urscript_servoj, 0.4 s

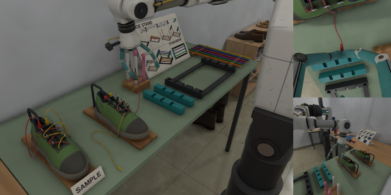R joints 77 37 -90 111 75 -97 124, 524 -149 981, -2 -19 -98, 66 -74 13, 65, tips 0 -4 199, 5 3 199, -92 53 195. Torso joints 482. Camera -10 487 1419, 51 -67 -54, -80 -61 1
servoj([1.3433, 0.6434, -1.5766, 1.9436, 1.3095, -1.6936, 2.1619])
rq_move(161)
set_thumb([0.000, -0.004, 0.199])
set_index([0.005, 0.003, 0.199])
set_middle([-0.092, 0.053, 0.195])
set_torso([0.482])

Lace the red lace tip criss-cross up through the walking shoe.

servoj([1.3724, 0.4648, -1.6297, 1.8584, 1.2758, -1.7944, 2.1615])
rq_move(162)
set_thumb([0.000, 0.002, 0.197])
set_index([-0.002, -0.006, 0.195])
set_middle([-0.093, 0.053, 0.195])
